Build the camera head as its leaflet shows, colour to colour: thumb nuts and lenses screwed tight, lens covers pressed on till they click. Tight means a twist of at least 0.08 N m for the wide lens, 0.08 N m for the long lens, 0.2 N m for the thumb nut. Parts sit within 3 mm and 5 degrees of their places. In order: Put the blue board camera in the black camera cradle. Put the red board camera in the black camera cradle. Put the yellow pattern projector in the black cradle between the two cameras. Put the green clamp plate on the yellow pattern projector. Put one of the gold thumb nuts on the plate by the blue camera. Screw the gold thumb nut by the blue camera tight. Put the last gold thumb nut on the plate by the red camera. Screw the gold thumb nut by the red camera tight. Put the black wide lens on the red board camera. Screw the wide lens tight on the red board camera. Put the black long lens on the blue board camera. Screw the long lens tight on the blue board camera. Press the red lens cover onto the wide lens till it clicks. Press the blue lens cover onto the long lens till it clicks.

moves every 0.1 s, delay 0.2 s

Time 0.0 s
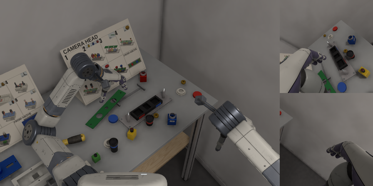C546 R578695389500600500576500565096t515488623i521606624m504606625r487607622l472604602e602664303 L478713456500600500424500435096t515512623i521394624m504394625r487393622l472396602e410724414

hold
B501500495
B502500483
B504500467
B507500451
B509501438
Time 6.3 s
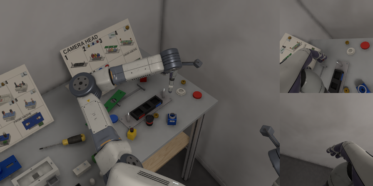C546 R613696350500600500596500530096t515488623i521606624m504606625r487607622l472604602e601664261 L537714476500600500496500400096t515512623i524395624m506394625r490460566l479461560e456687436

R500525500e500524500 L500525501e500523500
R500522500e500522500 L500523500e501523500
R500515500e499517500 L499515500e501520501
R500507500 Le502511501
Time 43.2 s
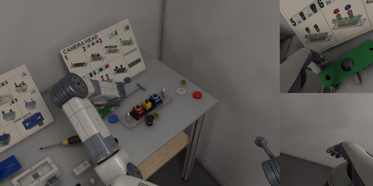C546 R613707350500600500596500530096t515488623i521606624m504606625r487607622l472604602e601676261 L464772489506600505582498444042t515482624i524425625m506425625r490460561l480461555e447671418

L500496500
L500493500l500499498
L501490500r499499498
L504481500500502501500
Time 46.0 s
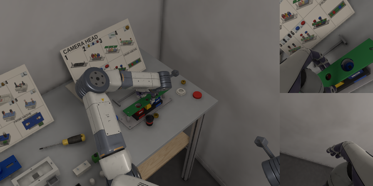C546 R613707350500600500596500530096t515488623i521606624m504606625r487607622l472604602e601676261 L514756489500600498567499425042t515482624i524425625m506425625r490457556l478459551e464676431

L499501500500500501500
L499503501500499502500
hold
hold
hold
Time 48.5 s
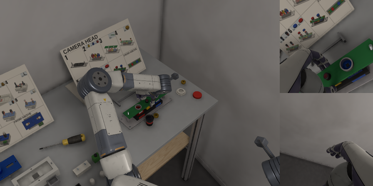C546 R613707350500600500596500530096t515488623i521606624m504606625r487607622l472604602e601676262 L513760489499600498567499426042t515482624i524425625m506425625r490457556l478459551e465677432

Le488520505
Le490520505
Le491519504
Lt501484497i499508499m500508498e493516503
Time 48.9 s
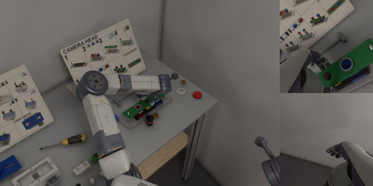C546 R613707350500600500596500530096t515488623i521606624m504606625r487607622l472604602e601676261 L513760489499600498567499426042t515482624i524425625m506425625r490457556l478459551e461684434

Lt500498500i500501500m500501500
Lt500502500i500498500m500498500
Lt500504500i500496500m500496500
Lt500506500i500494500m500494500r500501502l500501501
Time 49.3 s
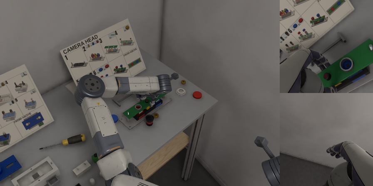C546 R613707350500600500596500530096t515488623i521606624m504606625r487607622l472604602e601676261 L513760489499600498567499426045t515484624i524424625m507423625r490457556l478459551e459688434

Li500495500m500495500r500501504l500501503
Lt500502500i500498500m500498500
Lr500501506l501501506
Lt500499500l501501504
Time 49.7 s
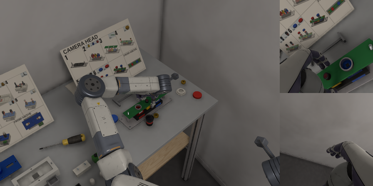C546 R613707350500600500596500530096t515488623i521606624m504606625r487607622l472604602e601676261 L513760489499600498567499426056t515489624i524418625m507418625r490458560l478460554e459688434

L500499500r500501505l500500503
L502494502500502500500r500500502l500500502
L506485506500505500500r500500502
L514480514500510500500e503508504
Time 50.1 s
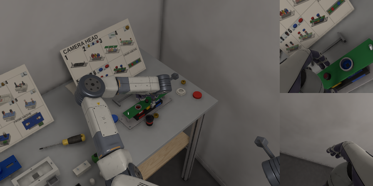C546 R613707350500600500596500530096t515488623i521606624m504606625r487607622l472604602e601676261 L514759489499600498567499425055t515488624i524418625m507418625r490460565l478460558e459688434

L525484524500515500500l501500501e508520510
L534492531501519500500
L538498535501520500500
L539500536501520500500
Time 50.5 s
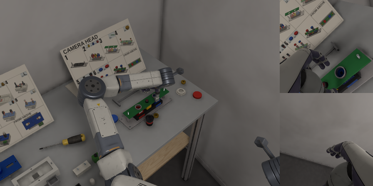C546 R613707350500600500596500530096t515488623i521606624m504606625r487607622l472604602e601676261 L523753497499600498551499414055t515488624i524418625m507418625r490459566l479461559e462695438

L538501536501520499500
L536503536501520499500
L536504536501520499500
L538505536501520499500
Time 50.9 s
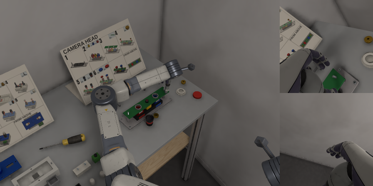C546 R613707350500600500596500530096t515488623i521606624m504606625r487607622l472604602e601676262 L537753511499600499526499403055t515488624i524418625m507418625r490459566l479461559e474718444

L540505536502520500500
L539506535502520500500
L538507534502520500500
L534508532502518499500
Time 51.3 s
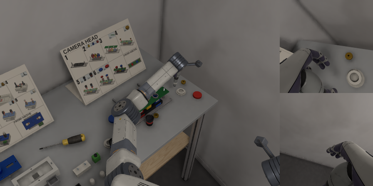C546 R613707350500600500596500530096t515488623i521606624m504606625r487607622l472604602e601676262 L552755525500600498498498400055t515488624i524418625m507418625r490459566l479461559e496731444

L527510526502515499500
L518509517502511500500
L509504508
hold
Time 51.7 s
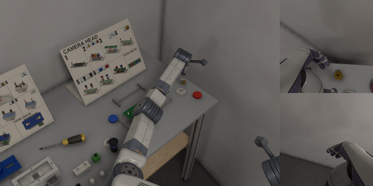C546 R613707350500600500596500530096t515488623i521606624m504606625r487607622l472604602e601676262 L564759535500600499477499403055t515488624i524418625m507418625r490459566l479461559e516724442

hold
hold
hold
hold
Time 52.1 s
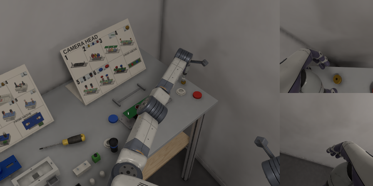C546 R613707350500600500596500530096t515488623i521606624m504606625r487607622l472604602e601676261 L564759536500600500476500403055t515488624i524418625m507418625r490459566l479461559e517723442

L500508501500500499500t500495500i499505500m500505500
L500517501
L500524501t500495500i500505500m500505500
L501524501i500501500m500501500
L501521500t500489499i500505500m500505499r500500498l500500499
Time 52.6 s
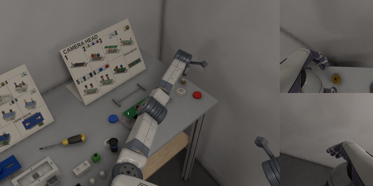C546 R613707350500600500596500530096t515488623i521606624m504606625r487607622l472604602e601676261 L564764536501600500476500403047t515484624i523423625m507423625r490459566l479461559e517725441

L501516500t500497500i500502500m500502500r500501500l500501500
L500510500t501489498i500507499m500506499r500500498l500500498
Lt500505500i500498500m500498500r500500501l500500501
hold
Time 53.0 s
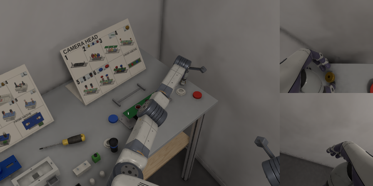C546 R613707350500600500596500530096t515488623i521606624m504606625r487607622l472604602e601676261 L564771537501600500476500403036t515477624i524426625m506426625r490460565l479461559e517728441

Lm500497501
Li500499500
Lt500495500i500505500m500504500
Li500505500m500505500
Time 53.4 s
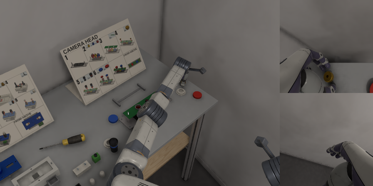C546 R613707350500600500596500530096t515488623i521606624m504606625r487607622l472604602e601676261 L564772536501600500476500403042t515481624i524425625m507425625r490460566l479461560e517728441

Li500505500m500505500
Lt500497500i500505500m500505500
Lt500497500i500505500m500505500
Lt500497500i500505500m500505500
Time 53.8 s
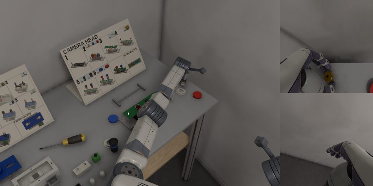C546 R613707350500600500596500530096t515488623i521606624m504606625r487607622l472604602e601676261 L564772536501600500476500403032t515476624i524430625m507430625r490460566l479461560e517728441

Lt500497500i500505500m500505500
Lt500497500i500505500m500505500
Lt500496500i500505500m500505500
Lt500498499i500502499m500502499
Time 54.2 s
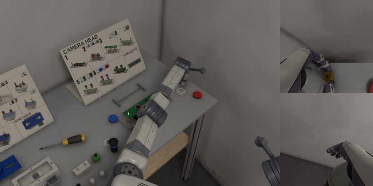C546 R613707350500600500596500530096t515488623i521606624m504606625r487607622l472604602e601676261 L564772537501600500476500403022t515473624i524436625m506436626r490460566l479461560e517728441

Lt500489497i499504498m499505497r500500498l500500498
Lt501481494i498507497m499508496r500500497
Lt502479493i498509497m499509496l501500497
L500499500t502480494i499510497m500509496r500500497l501499497
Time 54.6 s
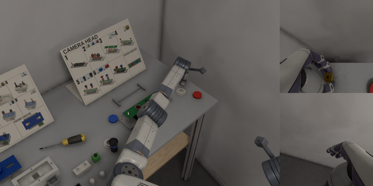C546 R613707350500600500596500530096t515488623i521606624m504606625r487607622l472604602e601676261 L564772537501600500476500403019t515472624i524438625m506438625r490460565l479461559e517728441

L500497500t501481494r500500497
L500494500r500500497l500500498
L499488499500497500500r500500497l500500498
L498479498500493500500
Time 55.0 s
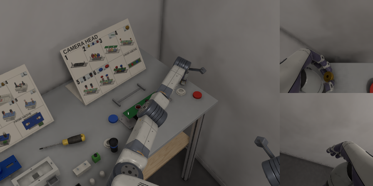C546 R613707350500600500596500530096t515488623i521606624m504606625r487607622l472604602e601676261 L564771537501600500476500403018t516471624i524438625m506438625r490460561l479460555e517728441

L495474494500488500500r500499497l500499498
L489473489500483500500
L483477485500481501500
L481480482500480500500r499499499l500499498e475505505
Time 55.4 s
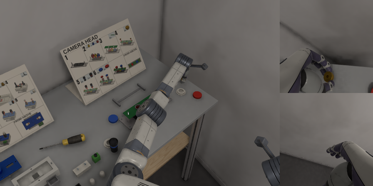C546 R613707350500600500596500530096t515488623i521606624m504606625r487607622l472604602e601676261 L563763535501600500487500401018t516471624i524438625m506438625r490459558l479460553e513728442

L480483480499480500500e476502504
L479485479499480500500
L479486479499480500500r500499499
L478487479499479500500
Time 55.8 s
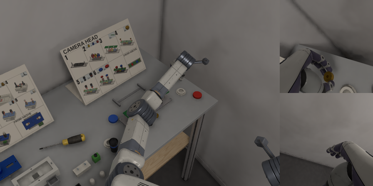C546 R613707350500600500596500530096t515488623i521606624m504606625r487607622l472604602e601676261 L556756528501600501515501401018t516471624i524439625m506438625r490458557l478459551e504730444

L477489478499479501500
L477490478499480501500
L477492477499480500500
L477495477499480500500
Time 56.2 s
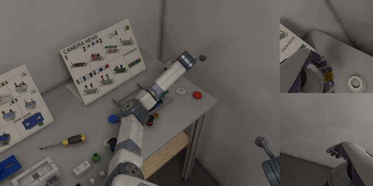C546 R613707350500600500596500530096t515488623i521606624m504606625r487607622l472604602e601676261 L547750519500600501542501409018t516471624i524439625m506438625r490458556l478458551e497730444

L478500479499480500500
L481507482499482500500e485498500
L486509487499486500500e487494501
hold
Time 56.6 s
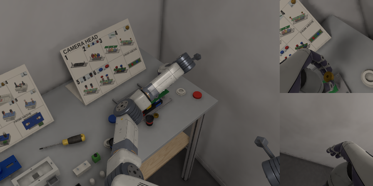C546 R613707350500600500596500530096t515488623i521606624m504606625r487607622l472604602e601676261 L538749511500600501565500424018t516471624i524439625m506438625r490458556l478458551e491730444

hold
hold
L501502500499500501500
L501505501
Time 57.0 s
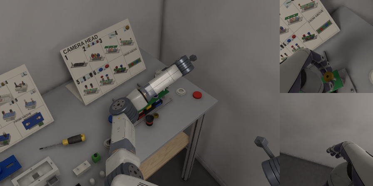C546 R613707350500600500596500530096t515488623i521606624m504606625r487607622l472604602e601676261 L535751508500600500572500430018t516471624i524439625m506438625r490458556l478458551e489729444

L501507501
L500508501
hold
hold
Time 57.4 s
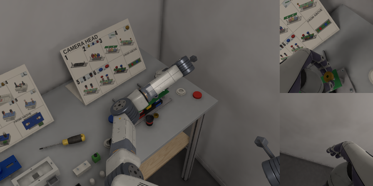C546 R613707350500600500596500530096t515488623i521606624m504606625r487607622l472604602e601676261 L536753509499600500572500430018t516471624i524439625m506438625r490458556l478458551e489730444

hold
L500502500
L500504500500500499500
L499505500
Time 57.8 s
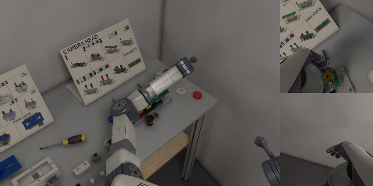C546 R613707350500600500596500530096t515488623i521606624m504606625r487607622l472604602e601676261 L536754509499600500572500430018t516471624i524439625m506438625r490458556l478458551e489730444

L499504500
L500503500
hold
hold
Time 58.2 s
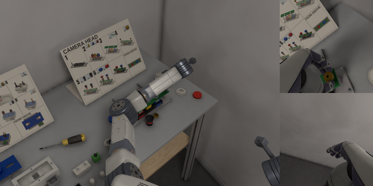C546 R613707350500600500596500530096t515488623i521606624m504606625r487607622l472604602e601676261 L535756509500600500572500430018t516471624i524439625m506438625r490458556l478458551e488730444

L500500499500504500500t500483495i498509497m500508497
L500500498500508500500t500484495i498508497m500507497
L500500499500514500500t500485496m500507498
L500500499500520500500t500486496i498508498m500506498e473480500
L500500500500532500500t500487497
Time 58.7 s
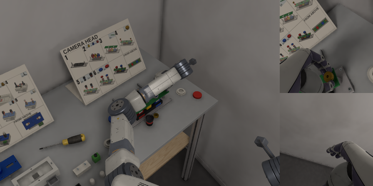C546 R613707350500600500596500530096t515488623i521606624m504606625r487607622l472604602e601676262 L535756508500600500567500425018t516471624i524438625m506438625r490458556l478458551e484728444

L500500500500545500500e449423491
L501500498499553500500i499507498
L499500498498556499500
L500501498499553499500
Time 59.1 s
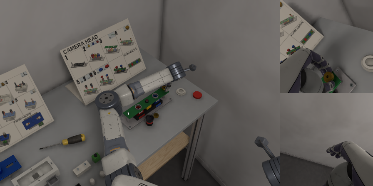C546 R613707350500600500596500530096t515488623i521606624m504606625r487607622l472604602e601676261 L536756509499600500523501403018t515471624i523439625m506438625r490458556l478458551e467704441

L500501499500548499500t499489497
L500501499500543499500
L500501499500541499500
L500501500500541499500
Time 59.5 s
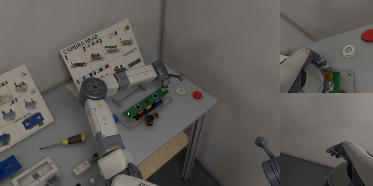C546 R613707350500600500596500530096t515488623i521606624m504606625r487607622l472604602e601676261 L536756508499600500455499411018t515470624i524438626m506437625r490458556l478458551e459694436

L500501500500541500500
L500501500499543500500
L500501500499546500500
L500501500500547500500
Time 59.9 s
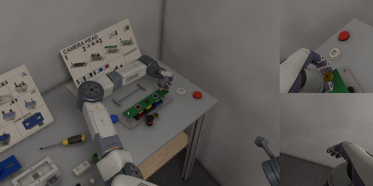C546 R613707350500600500596500530096t515488623i521606624m504606625r487607622l472604602e601676261 L535756508499600500415500448018t515470624i524438625m506437625r490458556l478458551e460703438

L500500501501548500500t501489496
L500500500500543500500
L500501499499526500500
L500501499500510501500
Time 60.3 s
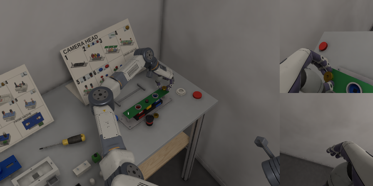C546 R613707350500600500596500530096t515488623i521606624m504606625r487607622l472604602e601676261 L536756508500600501401500510018t515471624i524438625m506438625r490458556l478458551e477717444

hold
hold
L499500500500499500500t501488497i499505498m500504498
L499500500500497500500t500495499i499502499m500502499
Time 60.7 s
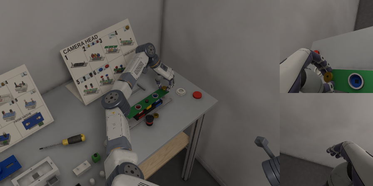C546 R613707350500600500596500530096t515488623i521606624m504606625r487607622l472604602e601676261 L536756508500600500403500526018t515472624i524439625m506438625r490458556l478458551e481718445

L499499500500494501500t500501500i500499500m500499500
L499498500500489501500t500503500i500498500m500498500
L499498501500474500500t501504500i500496500m500496500
L500498500500459500500
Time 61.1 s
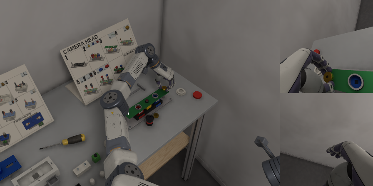C546 R613707350500600500596500530096t515488623i521606624m504606625r487607622l472604602e601676261 L536756508499600500402499521021t515473624i524438625m506437625r490458556l478458551e477717444

L499499499500452499500t500501500m500498500
L500499499500453499500t500499500
L501500500501455499500i500497500m500498500r500501502l500501501
L501500500501457499500m500498500
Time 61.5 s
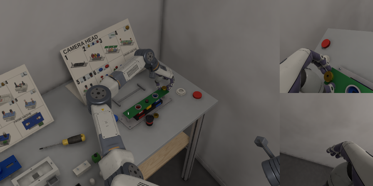C546 R613707350500600500596500530096t515488623i521606624m504606625r487607622l472604602e601676261 L535756508499600500405499468027t515476624i524434625m506433625r490458556l478458551e461702439

L501500500501459499500l501501502
L500499500500459499500r500500502l501502503
L501500499500459499500r500501506l501501505
L501500500500457500500t500501501l500501503
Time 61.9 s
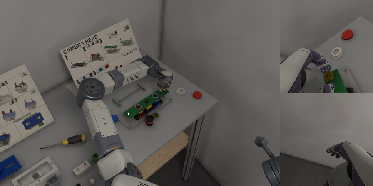C546 R613707350500600500596500530096t515488623i521606624m504606625r487607622l472604602e601676262 L535756508499600500439499420029t515475624i524431625m506431625r490459558l478460552e461690436

L501500501500453500500r500501504l500500502
L501500501500448500500r500500502l500500502
L500500501501451500500r500500502
L499501500500457500500r500500502
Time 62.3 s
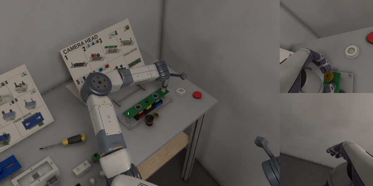C546 R613707350500600500596500530096t515488623i521606624m504606625r487607622l472604602e601676262 L536755508500600499496499400030t515476625i524431625m506431625r490460564l478461556e469689438

L498500500500463500500l500500502
L498501500499462500500e542484502
L499500500500458500500e554474498
L501499500500454500500
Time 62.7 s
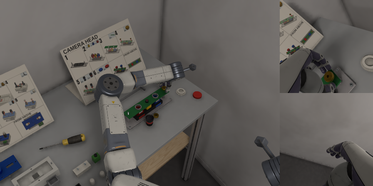C546 R613707350500600500596500530096t515488623i521606624m504606625r487607622l472604602e601676262 L535755508500600500552500414030t515476625i524431625m506431625r490460566l478461559e481691442

L501500499500449500500
L501501500499451500500
L501502500499469501500
L500501500499488501500
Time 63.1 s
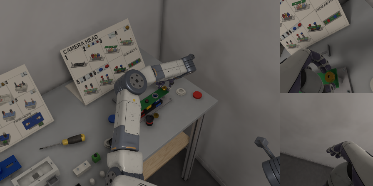C546 R613707350500600500596500529096t515488623i521606624m504606625r487607622l472604602e601676262 L535755508501600500594499465030t515476625i524431625m506431625r490460566l478461559e505689441

L499499499500498500500
hold
L499500500
hold
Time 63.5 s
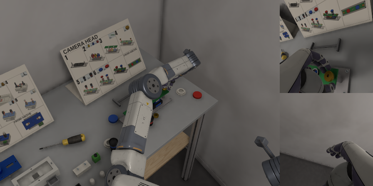C546 R613707350500600500596500530096t515488623i521606624m504606625r487607622l472604602e601676262 L536755508501600500599499483030t515476625i524431625m506431625r490460566l478461559e509691441

hold
L500500501500501501500t500494500i500504500m500505500
L499500501500502501500
L500500501500504501500t500494500i500504500m500505500
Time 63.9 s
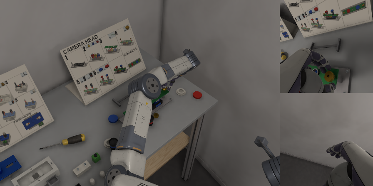C546 R613707350500600500596500530096t515488623i521606624m504606625r487607622l472604602e601676262 L536756508500600500599499483030t515476625i524431625m506431625r490460566l478461559e509691441

L500500501500505500500t500500499i500504500m500505500
L500500500500508500500i500504500m500505500
L499500500500512500500t500495499i500501500m500501499
L500500500500519500500t501488497i500501499m500502498r500500498l501500499
